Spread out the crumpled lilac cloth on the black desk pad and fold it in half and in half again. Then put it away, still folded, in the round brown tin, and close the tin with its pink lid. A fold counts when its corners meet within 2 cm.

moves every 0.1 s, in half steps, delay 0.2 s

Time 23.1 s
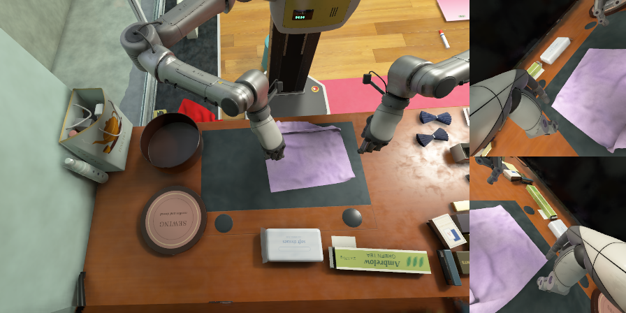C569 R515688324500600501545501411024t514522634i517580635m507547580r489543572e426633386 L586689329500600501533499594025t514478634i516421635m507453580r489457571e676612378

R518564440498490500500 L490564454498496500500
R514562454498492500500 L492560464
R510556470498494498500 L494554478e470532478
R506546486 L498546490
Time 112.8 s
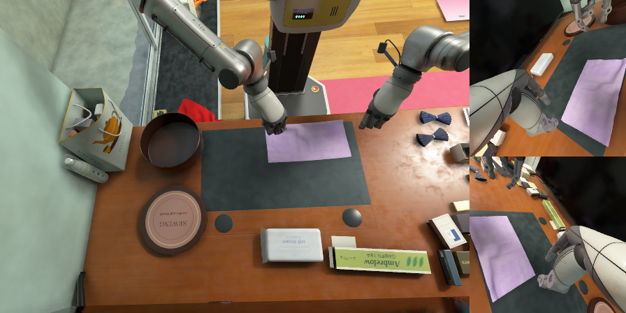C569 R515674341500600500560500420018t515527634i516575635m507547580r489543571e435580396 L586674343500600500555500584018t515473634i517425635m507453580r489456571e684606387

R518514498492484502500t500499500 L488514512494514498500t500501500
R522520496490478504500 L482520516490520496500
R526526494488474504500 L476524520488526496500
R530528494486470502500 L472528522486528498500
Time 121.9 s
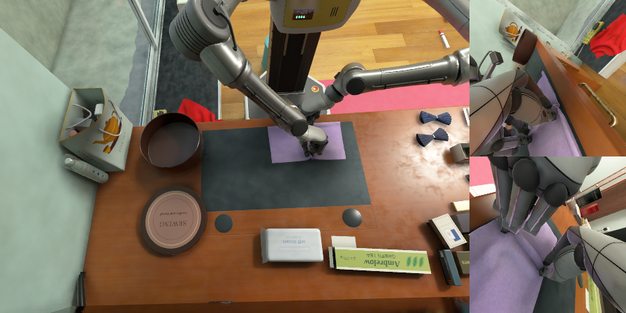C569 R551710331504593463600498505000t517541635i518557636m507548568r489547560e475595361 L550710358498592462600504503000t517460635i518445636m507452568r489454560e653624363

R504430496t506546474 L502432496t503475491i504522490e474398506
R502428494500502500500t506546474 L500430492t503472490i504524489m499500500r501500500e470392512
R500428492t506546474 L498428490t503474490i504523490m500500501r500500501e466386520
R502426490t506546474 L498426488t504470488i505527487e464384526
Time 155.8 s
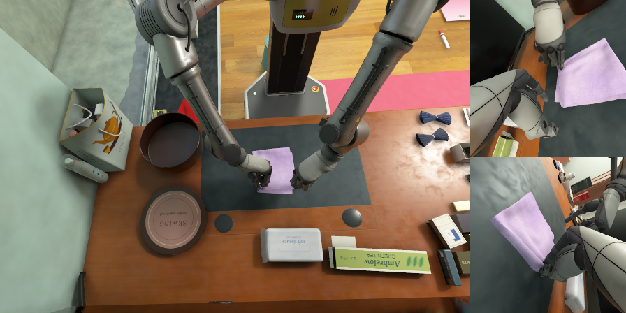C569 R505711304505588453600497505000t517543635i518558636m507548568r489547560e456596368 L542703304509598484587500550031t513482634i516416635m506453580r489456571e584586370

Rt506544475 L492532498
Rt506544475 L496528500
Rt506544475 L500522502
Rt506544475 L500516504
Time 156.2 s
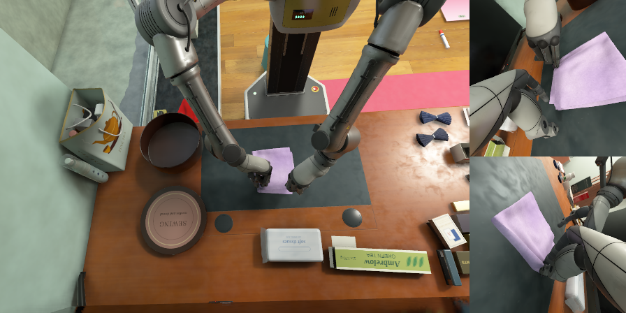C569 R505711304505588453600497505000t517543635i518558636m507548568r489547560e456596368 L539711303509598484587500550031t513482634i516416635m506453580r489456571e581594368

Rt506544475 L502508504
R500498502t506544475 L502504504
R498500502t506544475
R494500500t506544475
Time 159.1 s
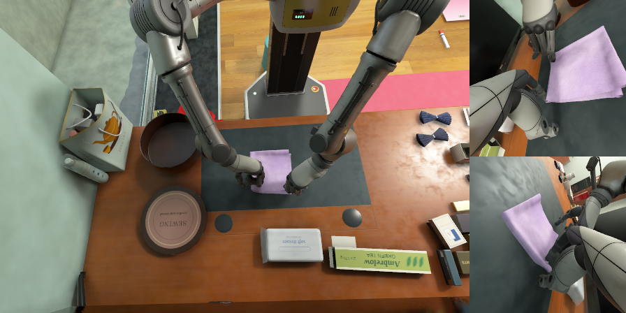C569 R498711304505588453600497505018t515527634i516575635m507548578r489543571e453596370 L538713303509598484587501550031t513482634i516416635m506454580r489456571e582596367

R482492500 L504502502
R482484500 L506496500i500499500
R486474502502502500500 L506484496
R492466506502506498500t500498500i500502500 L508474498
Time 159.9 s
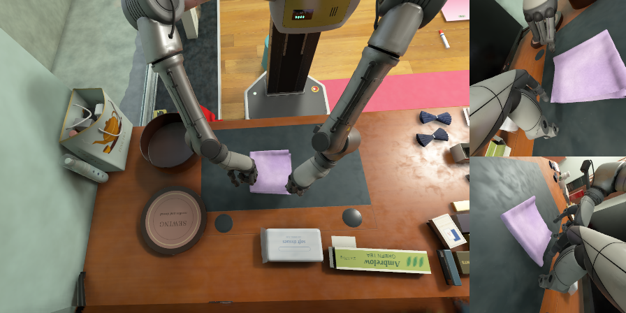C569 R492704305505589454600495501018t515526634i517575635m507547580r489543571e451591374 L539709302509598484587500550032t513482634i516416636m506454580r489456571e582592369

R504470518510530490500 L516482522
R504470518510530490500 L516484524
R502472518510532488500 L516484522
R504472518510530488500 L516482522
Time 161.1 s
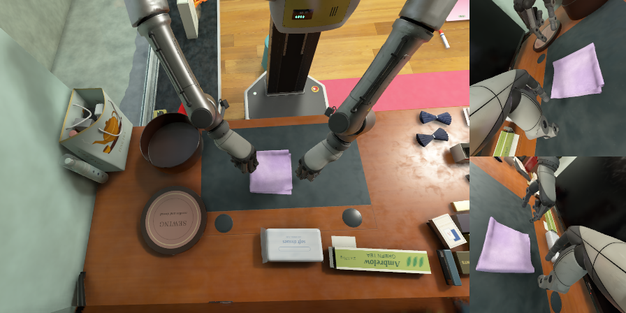C569 R492689313502595469584482448019t514526634i517576635m507547580r489543571e445578387 L546699311509598484587500550031t513482634i516416636m506454580r489456571e593580371

hold
hold
L500498502
hold
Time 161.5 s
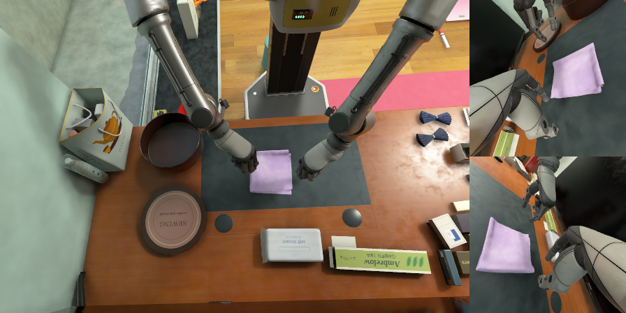C569 R492689313502595469584482449019t514526634i517576635m507547580r489543571e445578387 L546699311509598484587500550031t513482634i516416636m506454580r489456571e592580371

hold
hold
hold
Le496506498
hold
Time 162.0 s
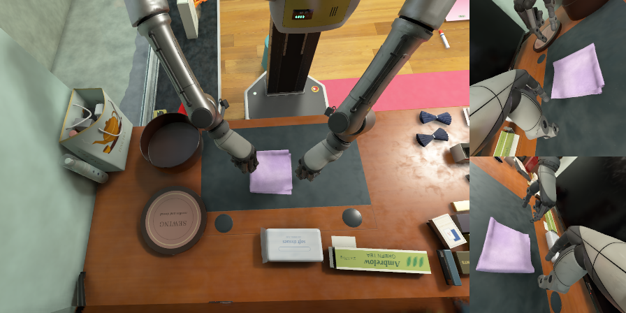C569 R492689313502595469584482449019t514526634i517576635m507547580r489543571e445578387 L546699311509598484587500550031t513482634i516416636m506454580r489456571e592579371

L502500502
hold
hold
L498504506
L492510510
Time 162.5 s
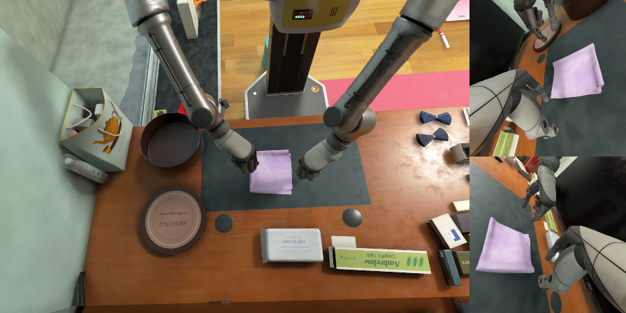C569 R492689313502595469584482449019t514526634i517576635m507547580r489543571e445578387 L546699311509598484587500550031t513482634i516416636m506454580r489456571e593580371

L482518518500500498500
L474526524502498498500
L472528524502498498500e444518508
L474530522
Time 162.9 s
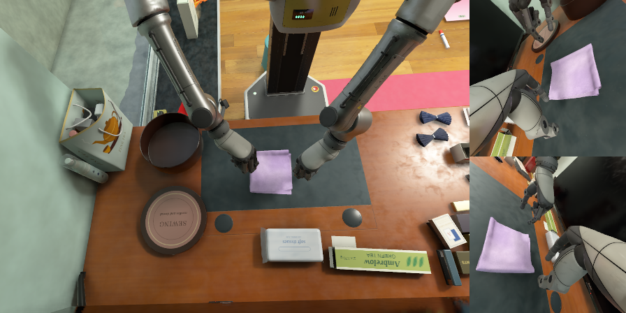C569 R493689313501595469584482449019t514526634i517576635m507547580r489543571e445578387 L543702313510598484586499550031t513482634i516416636m506454580r489456571e589582371

L478528514500500498500
L490528500
L498522486
L502514480
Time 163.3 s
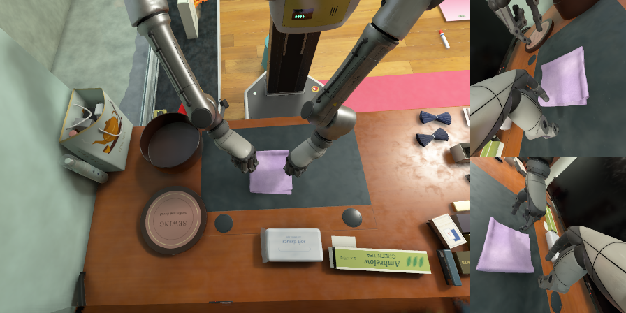C569 R492689313502595469584482449019t514526634i517576635m507547580r489543571e445578387 L537709317512598486586497551031t513482634i516416636m506454580r489456571e582586371

L504504474
L504502472
L504502474
L502500476
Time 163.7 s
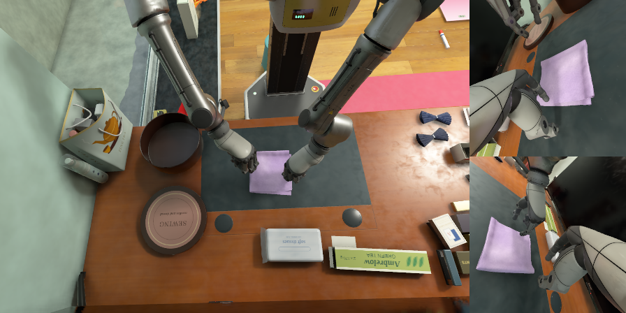C569 R492689313502595469584482449019t514526634i517576635m507547580r489543571e445578387 L537712312512598486586497551031t513482634i516416636m506454580r489456571e582589370

L502500478
L504502480
L504500482i500500499
L504496482
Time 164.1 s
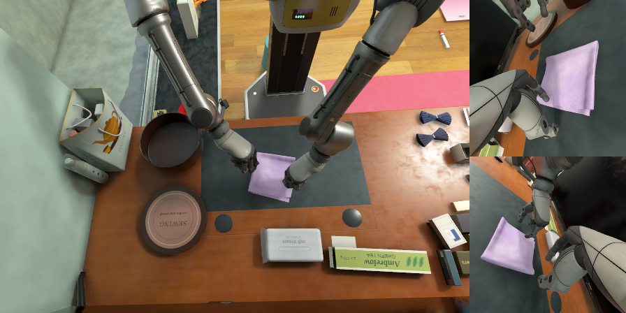C569 R492689313502595469584482449019t514526634i517576635m507547580r489543571e445578387 L537712306512598486586497551031t513482634i516416636m506454580r489456571e581592369

L504486486
L508474494
L518464512498500502500
L530464534498502504500
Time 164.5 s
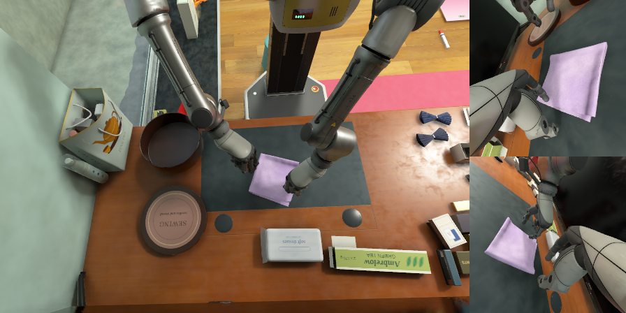C569 R492689313502595469584482449019t514526634i517576635m507547580r489543571e445578387 L538710302512598486586497551031t513482634i516417635m506454580r489456571e581592369

L532468540498502504500
L528478536498500504500
L518488522
L508494510
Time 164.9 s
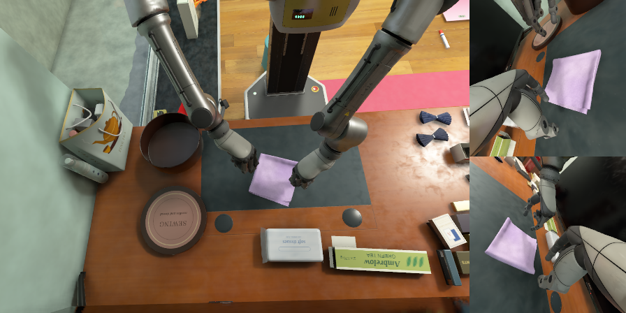C569 R493689313502595469584482449019t514526634i517576635m507547580r489543571e445578387 L543703307510598484587500550031t513482634i516417635m506454580r489456571e589584369

hold
hold
hold
hold
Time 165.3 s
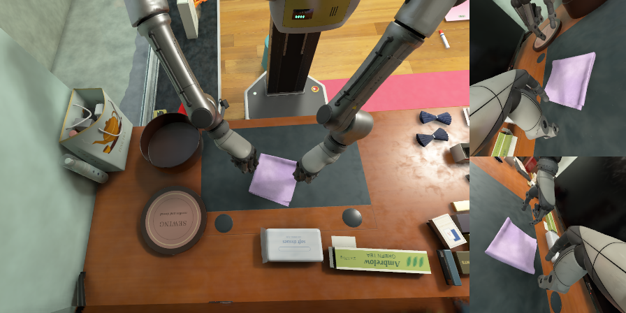C569 R492689313502595469584482449019t514526634i517576635m507547580r489543571e445578387 L545702310509598484586501550031t513482634i516417635m506454580r489456571e593582370

L504500502
hold
L504500502
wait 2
Li500499501
L500498498498502504500t501496500i500503501
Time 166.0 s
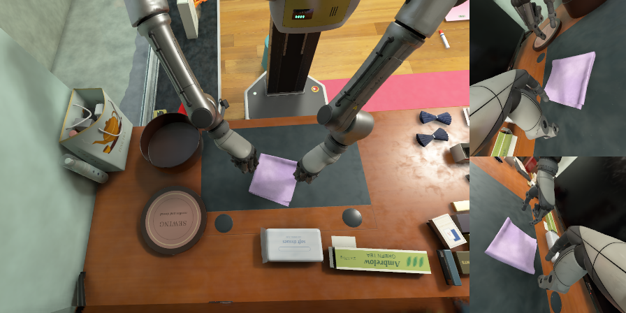C569 R492689313502595469584482449019t514526634i517576635m507547580r489543571e445578387 L545702310509598484586501550031t513482634i516417635m506454580r489456571e593582370

L500496490498502510500t501493500i500507500
L498496480496502518500t502490500i500510500
L496494472492504524500t502491500i500506500
L496492464490506530500t501496500i500505500
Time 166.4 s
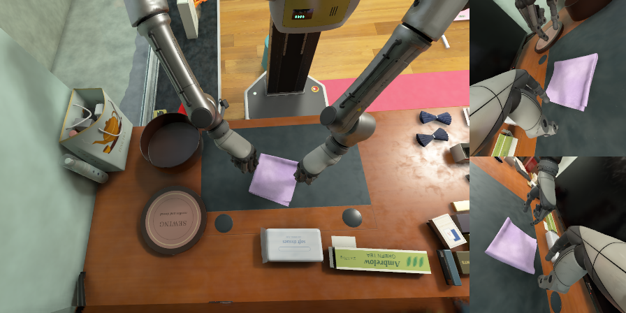C569 R492689313502595469584482449019t514526634i517576635m507547580r489543571e445578387 L544701308504598483587505549024t514477634i517421636m506454580r489456571e597583368

L494492460490506536500t500501500i500502500
L494494458488506536500t501493498i501511498m500499499r500500499
L492496456488506536500t500499500i499502500m500499500r500501500
L488504456488506538500t500496499i500505499r500501500
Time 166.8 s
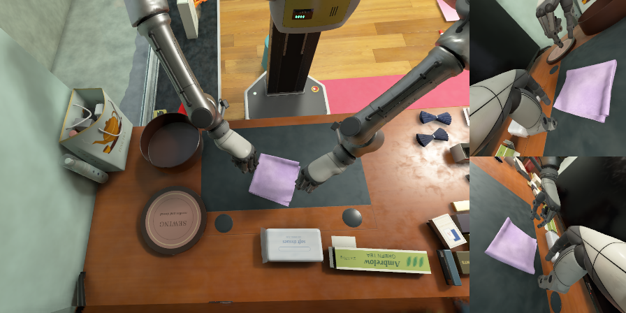C569 R492689313502595469584482449019t514526634i517576635m507547580r489543571e444578387 L541700299481595477585528545016t515472634i517426636m506454580r489456571e619596361

L486512454488506538500t500502501i499497501r500500501e546644490
L484518454488504538500e516636496
L478520456488504538500
L480522462490506536500
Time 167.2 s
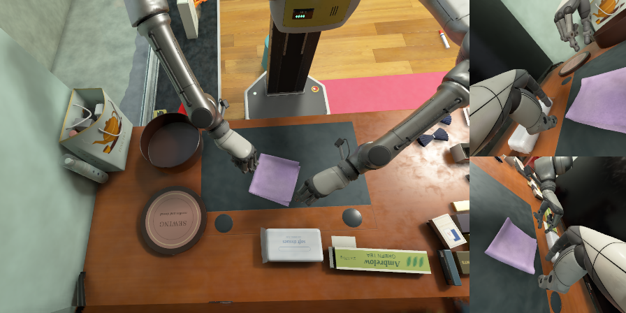C569 R493689313501595469584482449019t514526634i517576635m507547580r489543571e444578387 L537701289457585471577552538012t515469634i517430636m506453580r489457571e636622358

L484518468490506532500e458594504
L488516476492502524500e454562504
L490510486494500516500
L496504494
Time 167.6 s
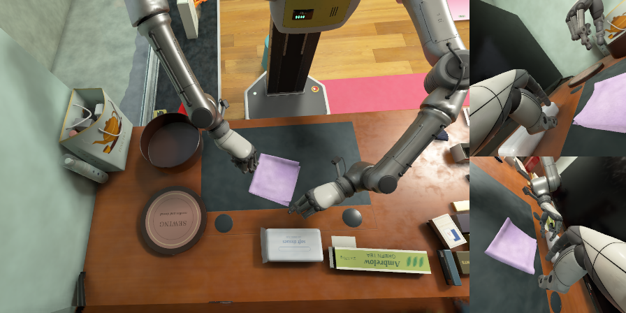C569 R493689313502595469584482449019t514526634i517576635m507547580r489543571e444578387 L532705280437570468563571532013t515470634i516429636m506453580r489457572e631647358

hold
hold
hold
hold
hold
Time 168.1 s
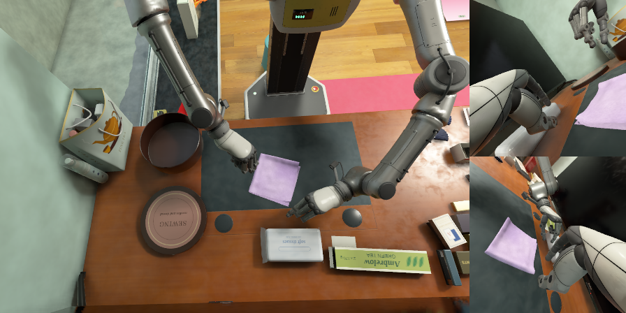C569 R492689313502595469584482449019t514526634i517576635m507547580r489543571e444578387 L531705279434568467560574531013t515470634i516429636m506453580r489457572e629649359

L500498504
L498498504
hold
hold
hold
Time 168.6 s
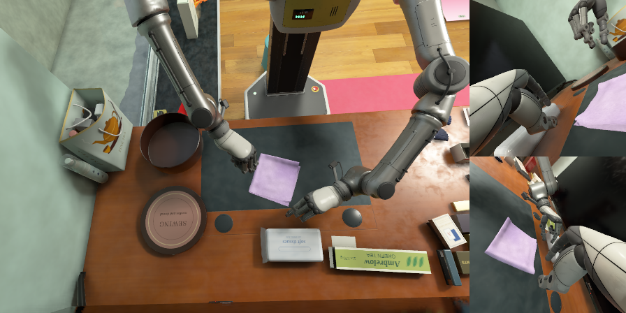C569 R492689313502595469584482449019t514526634i517576635m507547580r489543571e444578387 L530705279434568467560574531013t515470634i516429636m506453580r489457572e629649359

L504494508502494498500t500502500i500498500
L504490514506488494500t499506500i500495500
L506488520510480490500t499509500i500491500e524472500
L506486526514474486500t498510500i499490500e530476502
L508484530516472482500
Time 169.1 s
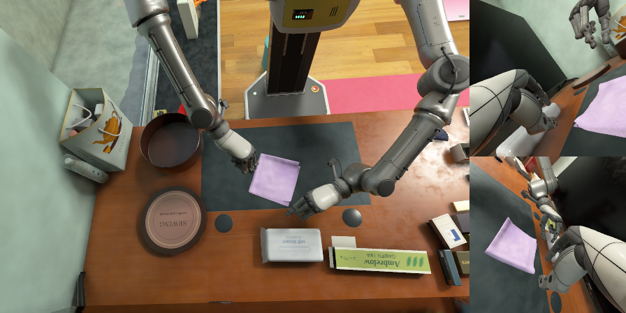C569 R492689313502595469584482449019t514526634i517576635m507547580r489543571e444578387 L531704280439571465560571537019t515474634i517425636m506453580r489457572e634646359

L508484530516474482500
L508484530514474484500e520546516
L506486528514472484500
L508484526514470482500
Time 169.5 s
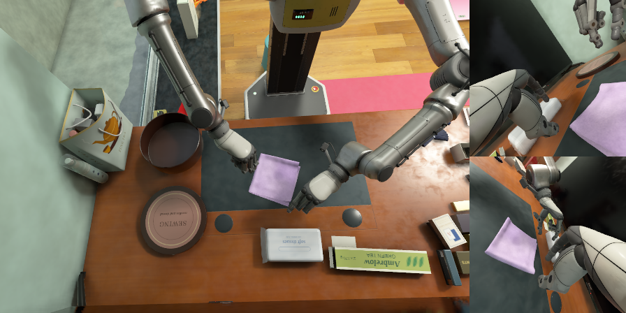C569 R492689313502595469584482449019t514526634i517576635m507547580r489543571e444578387 L533702285454581462559559555031t513482634i516417636m506453580r489457572e641649361

L506486526516470484500
L500494524516470486500e462492486
L494504520516470488500e454488484
L490510516516468490500
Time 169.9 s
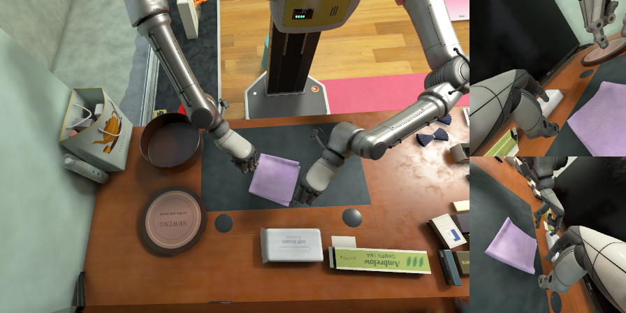C569 R492689313502595469584482449019t514526634i517576635m507547580r489543571e444578387 L535699291472589465552545573031t513482634i516417636m506453580r489457572e643656363

L488514516516468492500
L486516516518468492500
L486518516518468492500
L486518514516468492500
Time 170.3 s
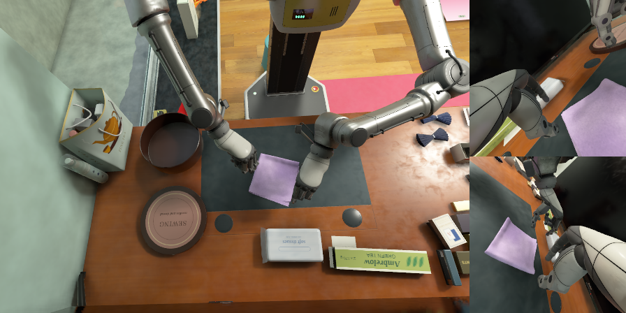C569 R492689313502595469584482449019t514526634i517576635m507547580r489543571e444578387 L534701295486595472536531588031t513482634i516417636m506453580r489457572e634655361

L488518512514472494500
L492522510510480496500
L498526506506488496500
L500524506504496498500
